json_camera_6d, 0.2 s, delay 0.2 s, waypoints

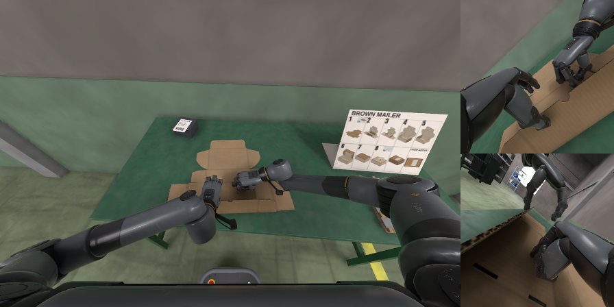R 36 172 717, -41 62 67, -91 -23 -35, 0, tips 23 43 81, 23 46 123, 6 44 75, -13 40 67. L -54 165 629, 2 36 93, -5 93 -35, 69, tips 17 -5 123, 27 -90 125, 6 -90 124, -17 -91 121. Base. Head 0 49. Camera 667, 0 -66 -75
{"right": {"position": [0.036, 0.172, 0.717], "rotation": [0.061, 0.751, -0.657, -0.909, -0.231, -0.348], "gripper": 0.000, "thumb": [0.023, 0.043, 0.081], "index": [0.023, 0.046, 0.123], "middle": [0.006, 0.044, 0.075], "ring": [-0.013, 0.040, 0.067]}, "left": {"position": [-0.054, 0.165, 0.629], "rotation": [0.998, 0.045, -0.034, -0.054, 0.933, -0.355], "gripper": 0.069, "thumb": [0.017, -0.005, 0.123], "index": [0.027, -0.090, 0.125], "middle": [0.006, -0.090, 0.124], "ring": [-0.017, -0.091, 0.121]}, "base": [0.000, 0.000, 0.000], "head": [-0.002, 0.852]}

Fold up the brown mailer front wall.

{"right": {"position": [0.037, 0.180, 0.723], "rotation": [0.059, 0.751, -0.657, -0.910, -0.231, -0.346], "gripper": 0.000, "thumb": [0.024, 0.044, 0.082], "index": [0.023, 0.044, 0.123], "middle": [0.006, 0.044, 0.075], "ring": [-0.013, 0.040, 0.067]}, "left": {"position": [-0.054, 0.159, 0.640], "rotation": [0.998, 0.042, -0.035, -0.052, 0.935, -0.352], "gripper": 0.054, "thumb": [0.019, -0.009, 0.124], "index": [0.028, -0.090, 0.125], "middle": [0.006, -0.091, 0.124], "ring": [-0.016, -0.091, 0.121]}, "base": [0.000, 0.000, 0.000], "head": [-0.005, 0.854]}
